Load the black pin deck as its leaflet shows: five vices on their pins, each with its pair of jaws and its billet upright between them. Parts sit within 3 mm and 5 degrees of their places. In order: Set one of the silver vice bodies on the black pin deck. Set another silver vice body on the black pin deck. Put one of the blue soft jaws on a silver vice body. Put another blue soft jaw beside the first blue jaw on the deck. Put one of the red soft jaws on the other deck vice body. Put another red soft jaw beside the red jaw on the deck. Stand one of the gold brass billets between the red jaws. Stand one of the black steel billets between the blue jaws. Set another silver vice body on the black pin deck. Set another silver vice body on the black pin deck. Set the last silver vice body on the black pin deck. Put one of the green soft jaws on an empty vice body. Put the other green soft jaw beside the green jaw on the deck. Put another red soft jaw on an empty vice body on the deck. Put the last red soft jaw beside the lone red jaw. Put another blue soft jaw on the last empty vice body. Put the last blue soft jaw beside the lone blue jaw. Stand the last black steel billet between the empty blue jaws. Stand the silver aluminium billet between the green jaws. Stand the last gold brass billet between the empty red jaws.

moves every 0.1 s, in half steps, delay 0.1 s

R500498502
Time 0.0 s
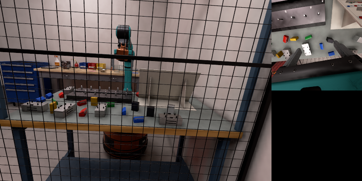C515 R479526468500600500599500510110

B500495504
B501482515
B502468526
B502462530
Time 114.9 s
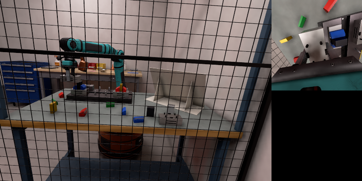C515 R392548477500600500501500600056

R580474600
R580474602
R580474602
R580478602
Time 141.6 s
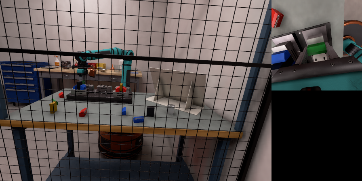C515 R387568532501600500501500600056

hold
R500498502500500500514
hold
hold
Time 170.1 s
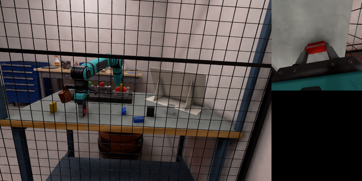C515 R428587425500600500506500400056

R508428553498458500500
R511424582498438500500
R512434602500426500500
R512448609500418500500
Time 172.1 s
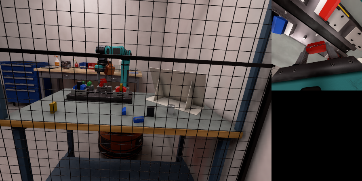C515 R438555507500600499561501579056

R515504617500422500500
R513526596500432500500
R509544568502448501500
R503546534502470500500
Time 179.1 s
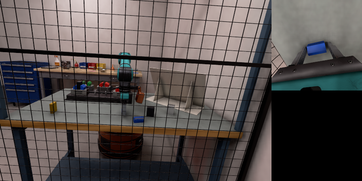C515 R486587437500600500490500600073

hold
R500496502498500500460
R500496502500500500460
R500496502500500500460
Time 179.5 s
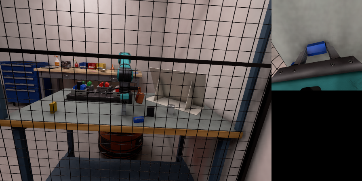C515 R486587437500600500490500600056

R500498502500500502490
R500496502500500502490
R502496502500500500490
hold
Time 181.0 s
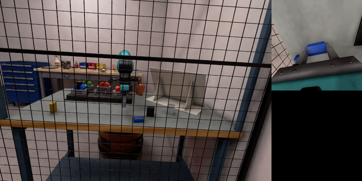C515 R486572439500600500491500600056

R485398579
R483416599500504500500
R479434611
R477454619500504500500
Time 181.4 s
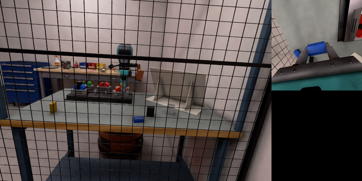C515 R483552454500600500493501600056

R477468625
R477478629502504500500
R476484629502504502500
R475486629
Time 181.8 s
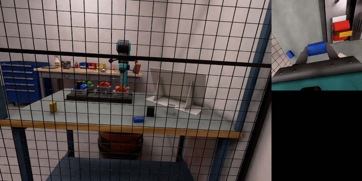C515 R479547474500600499495501600056

R476488631500504500500
R476488631500504500500
R477492631500504500500
R476500629500504500500
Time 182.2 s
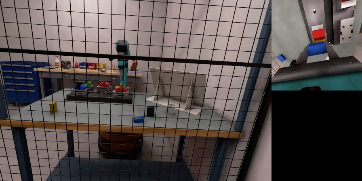C515 R474545498500600499497501600056

R477512627
R478532620502504500500
R478552608
R485570576
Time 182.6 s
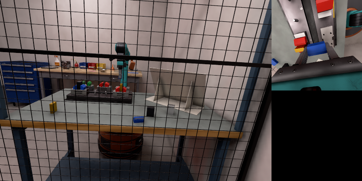C515 R470548521500600499499501600056

R492572546500502500500
R496560520
R498540508
R500520502
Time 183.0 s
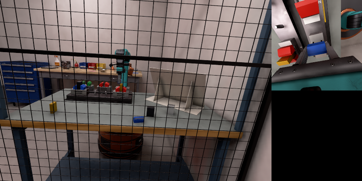C515 R468562532500600500501500600056

hold
R500498502
hold
hold
hold
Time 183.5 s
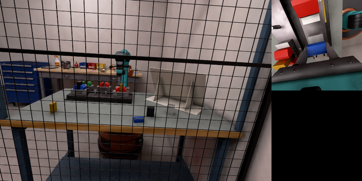C515 R468563532500600500501500600056

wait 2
R498500504
R498504506500500502500
R498512506
R500516504
R500516502
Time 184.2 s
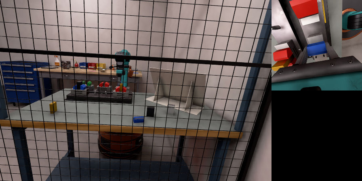C515 R468564532499600500501500600056

R500512502
R496510502
R496508502
R496504502
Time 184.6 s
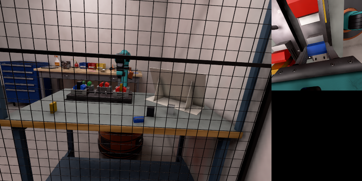C515 R468567532500600500501500600056

R496502502
hold
hold
R498498502500500500500
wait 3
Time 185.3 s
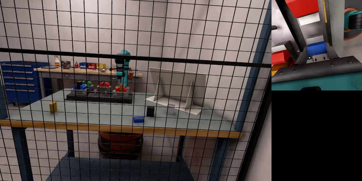C515 R468568532500600500501500600056

R500498502500500500500
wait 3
R498498502500500500515
R498498502500500500514
hold
hold
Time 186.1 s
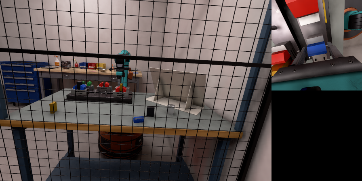C515 R468568532500600500501500600070

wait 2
R498484502500500502500
R498468500
R500440494500504498500
R506422480500512496500
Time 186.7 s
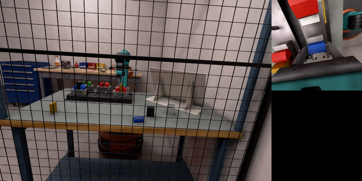C515 R468565532499600500501500600070

R519420450500520494500
R531432417500526492503
R540456391499530490500
R545474380497534490500
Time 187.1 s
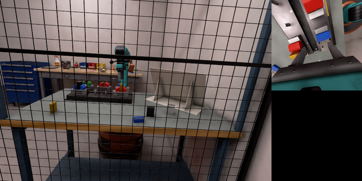C515 R471551521504600500514500599073

R546490377496536490500
R546498375496540491500
R544506373495542489500
R544508374494542489500
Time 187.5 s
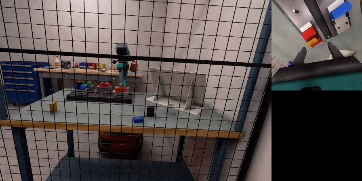C515 R480549498509600497537500593073

R544508373493542490500
R544508375494544492500
R544506374493544493500
R543506375491544491500
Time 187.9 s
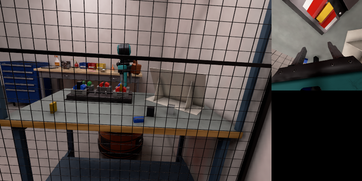C515 R488551475513599491561500579073

R543504375491544492500
R543506375490544493500
R542508371490542494500
R542512371489542494500
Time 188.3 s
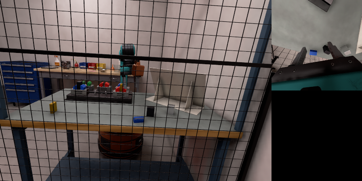C515 R496552451513598482580500559073

R542516372489540495500
R543520373490538497500
R541530380493534496500
R536544387496530498500
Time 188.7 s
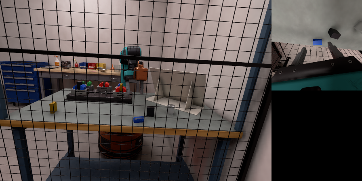C515 R503555428510596474593500537073

R529558413498526499500
R520564441498520501500
R509554471498512500500
R504538493
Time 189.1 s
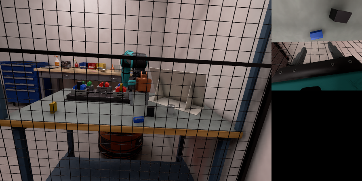C515 R508566412506596472597500523073

R500518500
hold
hold
hold
R502510502
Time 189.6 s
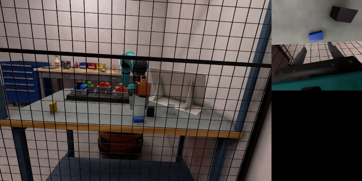C515 R508570412507596472598500522073

R502522502
R503544505
R503558505
R503564505
